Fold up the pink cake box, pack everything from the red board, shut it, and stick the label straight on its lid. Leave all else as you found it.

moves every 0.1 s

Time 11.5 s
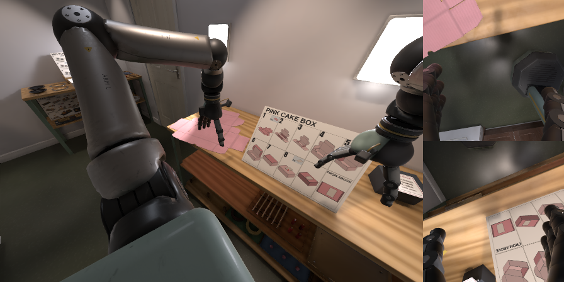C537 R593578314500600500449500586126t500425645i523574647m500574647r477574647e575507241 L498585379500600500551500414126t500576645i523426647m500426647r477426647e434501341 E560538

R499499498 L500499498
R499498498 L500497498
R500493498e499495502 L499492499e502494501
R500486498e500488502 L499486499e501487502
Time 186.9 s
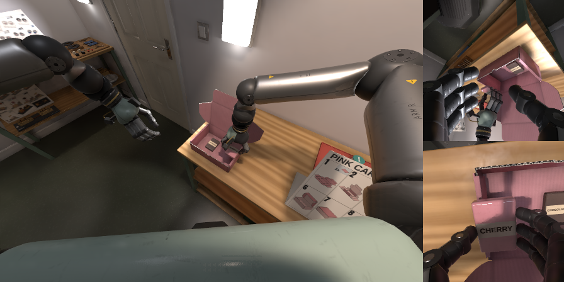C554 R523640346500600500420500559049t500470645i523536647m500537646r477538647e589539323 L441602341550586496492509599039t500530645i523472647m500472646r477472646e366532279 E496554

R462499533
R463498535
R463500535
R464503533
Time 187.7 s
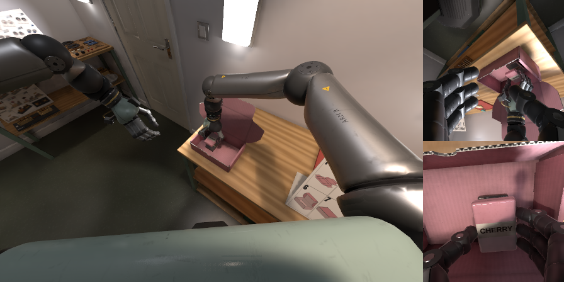C554 R499653368500600499419501559049t500470645i523536647m500537646r477538647e556548330 L441602341550586496492509599039t500530645i523472647m500472646r477472646e366533278 E496554

R503527499
R502518498
R501509498
hold
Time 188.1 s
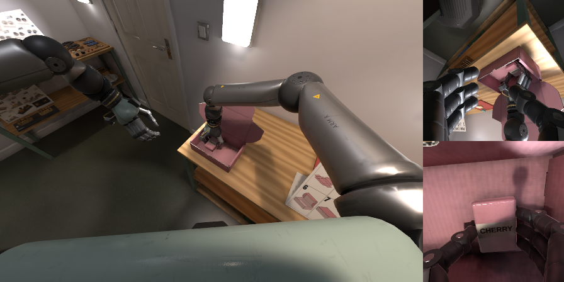C554 R500660367500600500419500559049t500470645i523536647m500537646r477538647e554554330 L441603341550586496492509599039t500530645i523472647m500472646r477472646e366533278 E496554

R501499499501500500500
hold
hold
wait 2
R502499500
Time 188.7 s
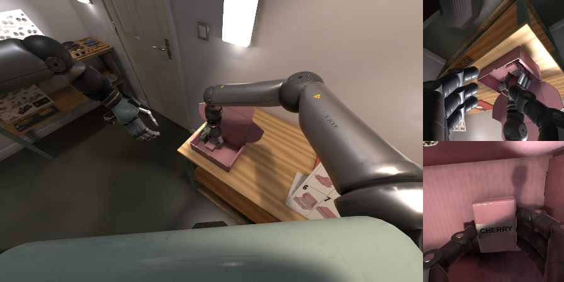C554 R500660367500600500419500559049t500470645i523536647m500537646r477538647e554554330 L441603341550586496492509599039t500530645i523472647m500472646r477472646e366533279 E496554

R503499500
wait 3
Rt500506499i500496500m500497500r500498500
Rt500499500i500499500m500499500r500499500
Ri500501500m500501500r500501500
hold
Rt500500499i500501500m500502500r500502500
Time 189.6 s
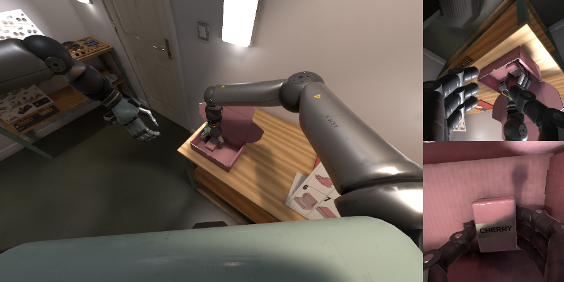C554 R500660368500600500419500559052t500468645i523538647m500538646r477539647e555554330 L441603341550586496492509599039t500530645i523472647m500472646r477472646e366533279 E496554

Rt500499500i500502500r500502500
Rt500495500i500505500m500505500r500505500
Rt500488500i500508500m500508500r500508500
Rt500488500i500507500
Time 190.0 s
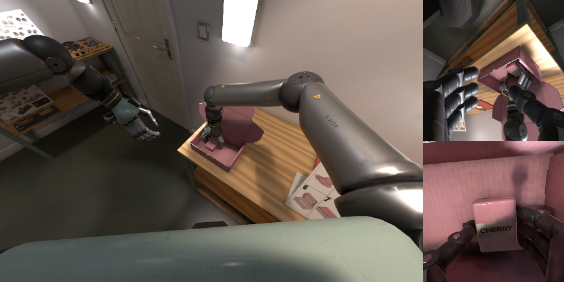C554 R500660368500600500419500559061t500464645i523542647m500543647r477543647e555554330 L441603341550586496492509599039t500530645i523472647m500472646r477472646e366533279 E496554

Ri500504500m500504500r500504500
Ri500501500m500501500r500501500
Ri500498500m500499500r500499500
Rm500498500r500498500
Rr500497500
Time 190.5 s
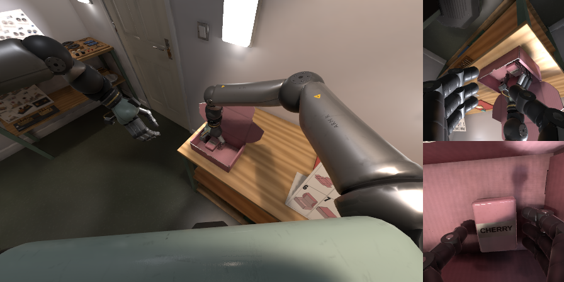C554 R500660368500600500419500559072t500456645i523544647m500546647r477546647e555554330 L441603341550586496492509599039t500530645i523472647m500472646r477472646e366533279 E496554

R501490499m500498500
R502473499r500498500
R505460497
R510456492e516472499
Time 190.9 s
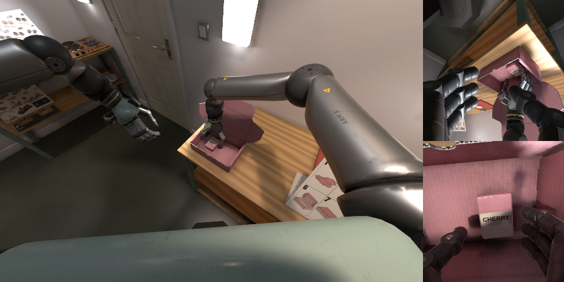C554 R501650367500600501419499559071t500455645i523544647m500544647r477544647e558548330 L441603341550586496492509599039t500530645i523472647m500472646r477472646e366533278 E496554

R519464484499499500500
R532479475499498500500
R540492470500497500500
R542496467500497500500
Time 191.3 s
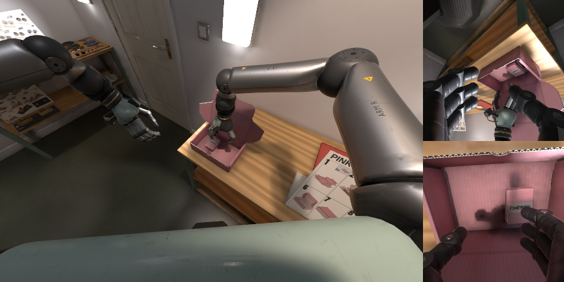C554 R513640358500600501418499557071t500455645i523544647m500544647r477544647e575540327 L441603341550586496492509599039t500530645i523472647m500472646r477472646e366533279 E496554

R541497466499497500500e544495487
R541499466499498500500e543495484
R543500467499498500500
R545500469499497500500
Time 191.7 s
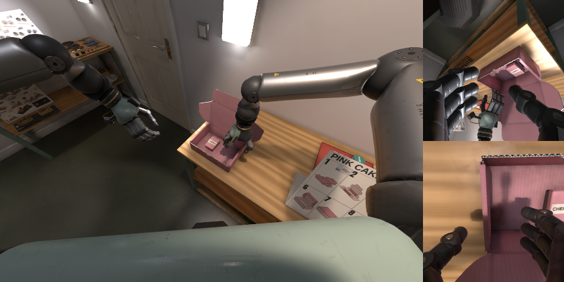C554 R530639344499600500416499554071t500455645i523544647m500544647r477544647e594538320 L441602341550586496492509599039t500530645i523472647m500472646r477472646e366532279 E496554

R547500474500496500500
R549500478500495499500
R550500483500495499500e539500470
R552500488499495500500e538499466
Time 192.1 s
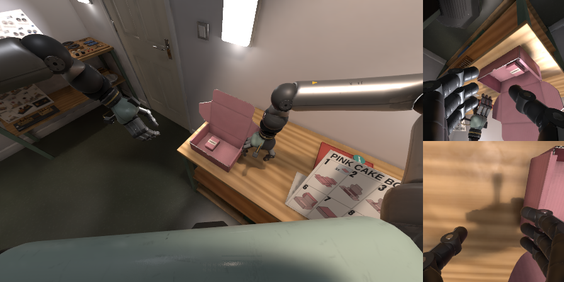C554 R551639335500600501412499548071t500455645i523544647m500544647r477544647e613539308 L441602341550586496492509599039t500530645i523472647m500472646r477472646e365533279 E496554

R552500494499494500500
R552499500500492499500
R552499507500491499500
R551501513500491500500
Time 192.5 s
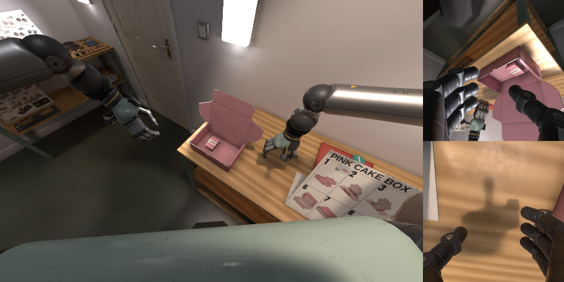C554 R574639335499600500407499537071t500455645i523544647m500544647r477544647e627540292 L441602341550586496492509599039t500530645i523472647m500472646r477472646e365533279 E496554

R548502519500490500500
R546502524500489499500e504499494
R544502525500488499500e500498500
R545502524501488499500e499499501
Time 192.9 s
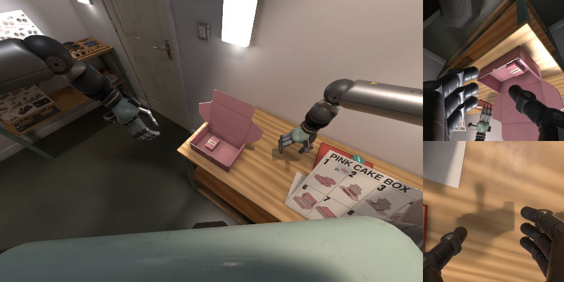C554 R595641345499600500402499522071t500455645i523544647m500544647r477544647e630542287 L441602341550586496492509599039t500530645i523472647m500472646r477472646e365533279 E496554

R546502518501487499500e501499498
R550501511501486500500
R552501502500485500500
R553502494500485499500
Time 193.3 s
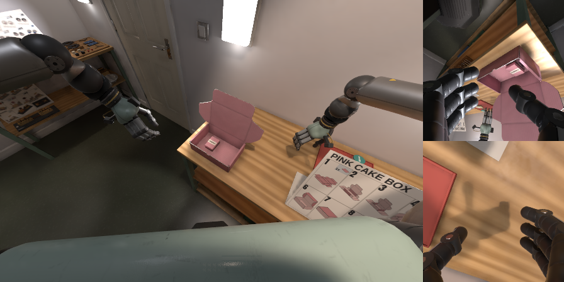C554 R613641351499600500400499504071t500455645i523544647m500544647r477544647e632542284 L441602341550586496492509599039t500530645i523472647m500472646r477472646e365532279 E496554

R550502487501485499500
R549502481501486499500
R548502477500486499500
R547502475500486500500
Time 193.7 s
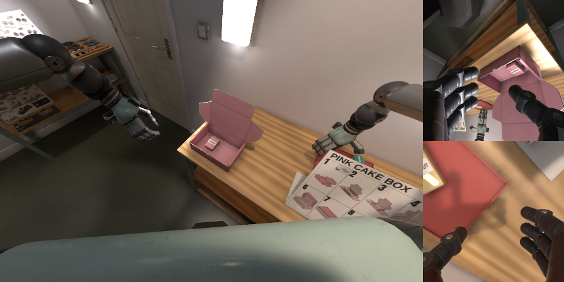C554 R638643344499600500402499480071t500455645i523544647m500544647r477544647e637545275 L441602341550586496492509599039t500530645i523472647m500472646r477472646e365532279 E496554

R546502476500486500500
R546502476500486499500
R545503477500486499500
R544505477500487499500
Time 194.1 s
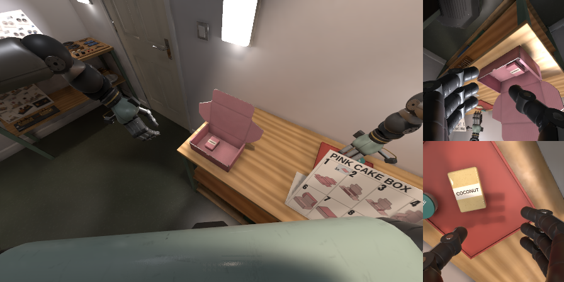C554 R656644335499600500407499462071t500455645i523544647m500544647r477544647e639547267 L441602341550586496492509599039t500530645i523472647m500472646r477472646e365532279 E496554

R538511480500490499500
R528519485
R517518490501498499500
R506508496
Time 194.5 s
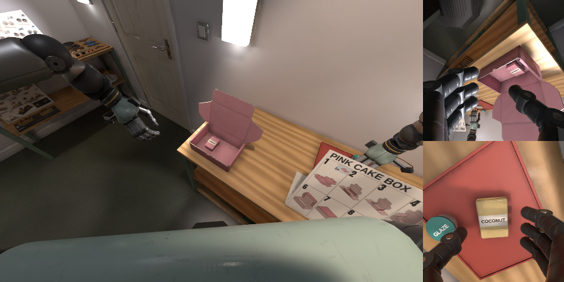C554 R671651328499600500413499451071t500455645i523544647m500544647r477544647e639550267 L441602341550586496492509599039t500530645i523472647m500472646r477472646e365533279 E496554

hold
R499498499
hold
hold
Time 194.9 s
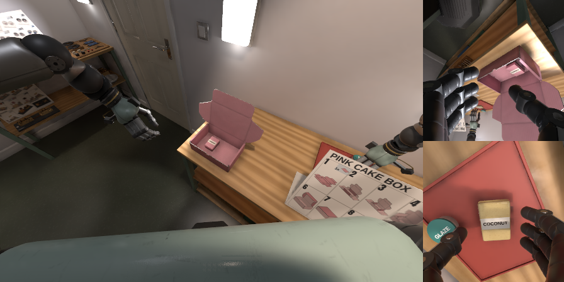C554 R672652327500600501413500451071t500455645i523544647m500544647r477544647e639550267 L441602341550586496492509599039t500530645i523472647m500472646r477472646e365533279 E496554

hold
R498499499
R497498499
R497498499
hold
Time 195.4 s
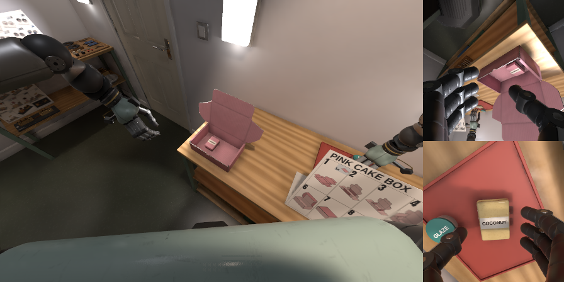C554 R671652327500600501413500451071t500455645i523544647m500544647r477544647e640550267 L441602341550586496492509599039t500530645i523472647m500472646r477472646e365532279 E496554

hold
R495506504
R491512507
R493515505e496506511
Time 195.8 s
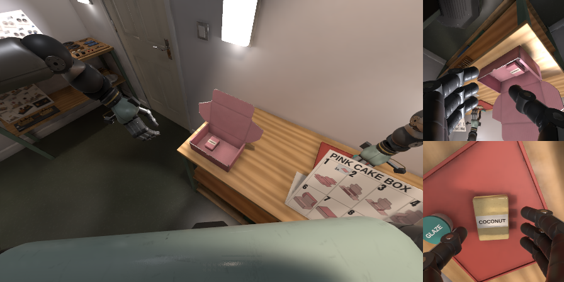C554 R669656329500600500413500451071t500455645i523544647m500544647r477544647e639550269 L441602341550586496492509599039t500530645i523472647m500472646r477472646e365532279 E496554

R497515501500500500500e498509509
R499514498e498508507
R499512499e498507506
R499507499
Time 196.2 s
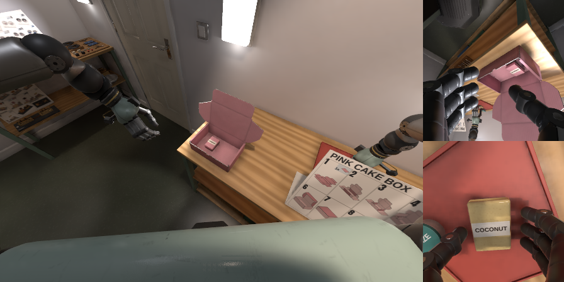C554 R669661329500600500413500451071t500455645i523544647m500544647r477544647e638553271 L441602341550586496492509599039t500530645i523472647m500472646r477472646e365532279 E496554

R499501499
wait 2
Rt500501500i500499500m500498500r500498500
Rt500505500i500495500m500495500r500495500
Rm500495500
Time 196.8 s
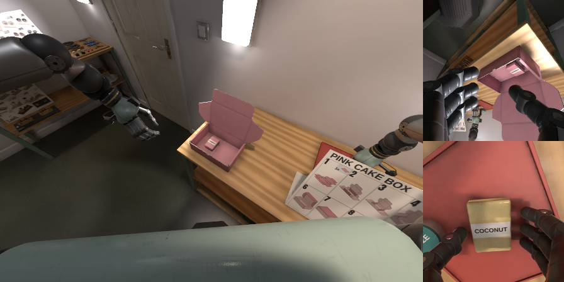C554 R669662329500600500413500451070t500456645i523543647m500543647r477543647e638553271 L441602341550586496492509599039t500530645i523472647m500472646r477472646e365532279 E496554

Rt500505500i500495500m500495500r500495500
Rt500505500i500495500m500495500r500495500
Rt500505500i500495500m500495500r500495500
Rt500505500i500495500m500495500r500495500
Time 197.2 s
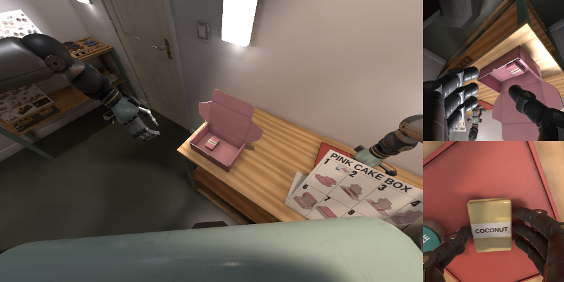C554 R669662329500600500413500451057t500462645i523536647m500536647r477536647e638553271 L441602341550586496492509599039t500530645i523472647m500472646r477472646e365532279 E496554

Rt500505500i500495500m500495500r500495500
Rt500505500i500495500m500495500r500495500
Rt500500499i500494500m500499500r500495500
Rt500503499i500499499r500499499
Rt500508498i500498499m500497499r500498499
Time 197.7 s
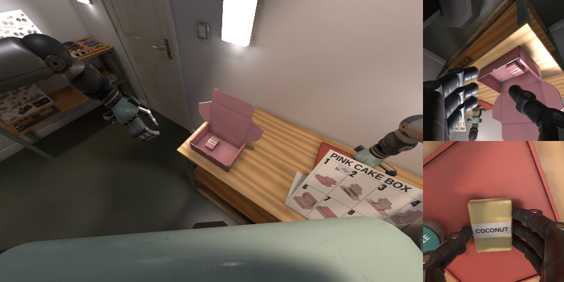C554 R669662329500600500413500451052t500463645i523532647m500533647r477532647e638553271 L441602341550586496492509599039t500530645i523472647m500472646r477472646e365532279 E496554

Rt500514498i500496499m500495499r500496499
Ri500495499
R499496499i500494499m500494499r500494499
R500486499t500511498
R500474498
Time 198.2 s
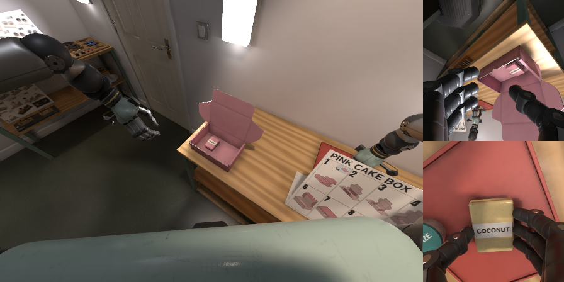C554 R669661329500600500413500451049t500466645i523533647m500533646r477533646e638553270 L441602341550586496492509599039t500530645i523472647m500472646r477472646e365532279 E496554

R499467498
R498467499
R498479499
hold
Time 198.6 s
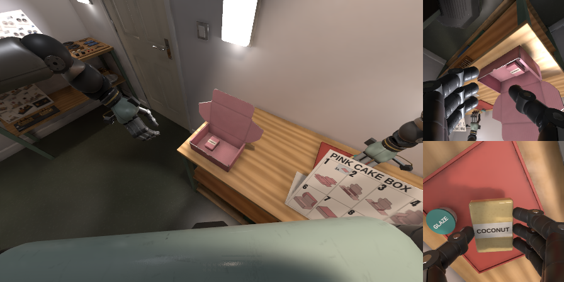C554 R669648329500600501413500451049t500466645i523533647m500533646r477533646e640551266 L441602341550586496492509599039t500530645i523472647m500472646r477472646e365532279 E496554

hold
hold
R482496508500505500500
R464494516500511500500
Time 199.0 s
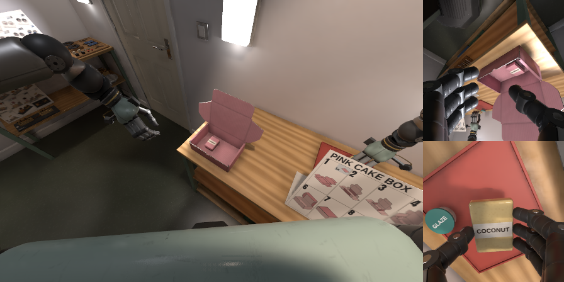C554 R666648331500600500411500454049t500466645i523533647m500533646r477533646e639550267 L441602341550586496492509599039t500530645i523472647m500472646r477472646e365532279 E496554

R455492521500513500500
R453492523500513500500
R452493523500513500500
R451493522500513501500
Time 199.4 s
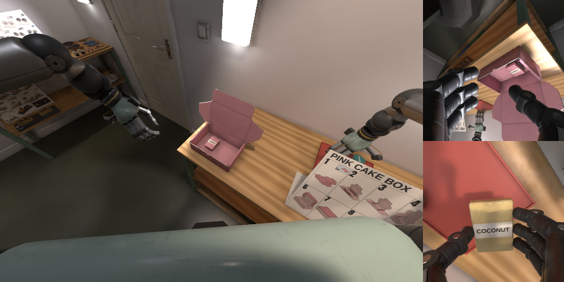C554 R649645340500600500405500470049t500466645i523533647m500533646r477533646e638549272 L441602341550586496492509599039t500530645i523472647m500472646r477472646e365532279 E496554

R453493521500514501500e491494523 Le501501502
R453493520500514500500
R451493517500514500500
R449494512500514500500
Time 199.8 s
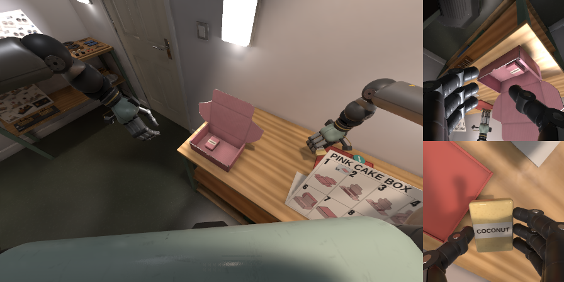C554 R626643350500600500400500493049t500466645i523533647m500533646r477533646e634548281 L441602341550586496492509599039t500530645i523472647m500472646r477472646e365533279 E496554

R447493506500515501500
R447494498500515501500
R449494488500514500500e495494509
R449494481500513500500e495490508
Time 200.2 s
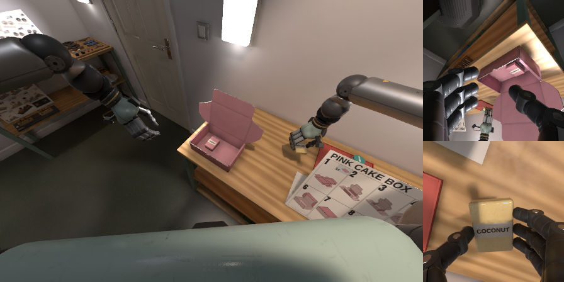C554 R606641350500600500401500512049t500466645i523533647m500533646r477533646e632547286 L441602341550586496492509599039t500530645i523472647m500472646r477472646e365533279 E496554

R453495476500513501500e497494505
R455497474500512501500e496498506
R454497475500511501500e493497511
R451497479500510500500e488493519
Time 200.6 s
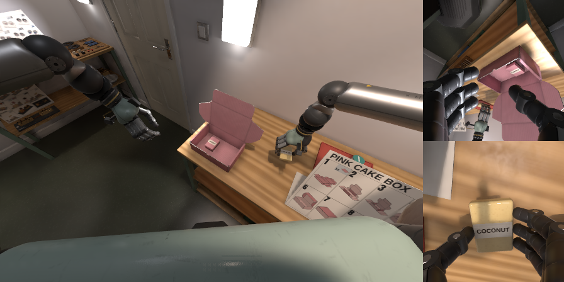C554 R583640339500600501405500532049t500466645i523533647m500533646r477533646e630545289 L441603341550586496492509599039t500530645i523472647m500472646r477472646e365533279 E496554

R449498483499510500500e480492528
R448499488499509501500e476495531
R447499493500507501500e473496533
R447500497500506501500e463492537
